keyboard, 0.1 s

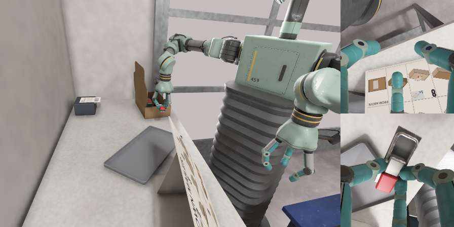R -5 427 941, 0 100 -1, 99 0 12, 16, tips 0 -24 147, 7 8 141, -8 11 143. L 345 347 407, 0 100 0, 36 1 -93, 52, tips 0 34 147, 30 -17 147, -30 -17 147. Base. Camera 549, 4 44 90, 100 -8 0

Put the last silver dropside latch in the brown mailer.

R> a5 w22 q3 x15
